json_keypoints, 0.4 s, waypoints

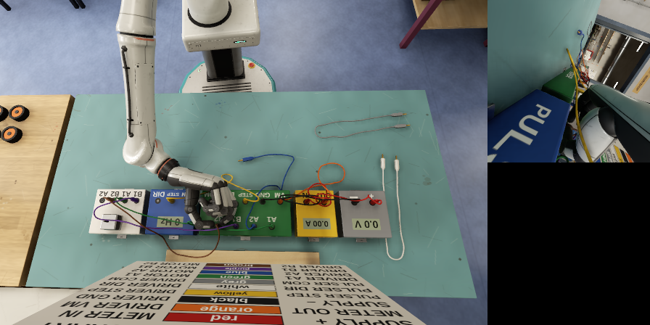R 877 2 73, 94 20 -27, -20 98 1, 2, tips 24 50 155, 25 84 157, 9 61 105, -14 57 93, -30 54 83. Base. Camera 933 100 774, -32 -2 -95, 8 100 -5
{"arm": {"points": [763.6, -22.1, 105.8, 878.9, -8.9, 73.1, 874.5, 12.2, 73.4], "thumb": [24.3, 49.8, 154.5], "index": [25.2, 84.2, 157.1], "middle": [8.8, 61.3, 104.6], "ring": [-14.3, 57.1, 93.1], "little": [-30.3, 54.3, 83.0]}, "base": [0.0, 0.0, 0.000]}

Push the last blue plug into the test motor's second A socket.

{"arm": {"points": [762.0, -22.3, 116.6, 877.2, -9.2, 83.9, 872.8, 12.1, 84.1], "thumb": [24.2, 50.0, 154.6], "index": [24.9, 83.3, 156.6], "middle": [8.4, 61.5, 104.9], "ring": [-14.1, 57.5, 93.9], "little": [-29.9, 55.0, 84.0]}, "base": [0.0, 0.1, 0.000]}
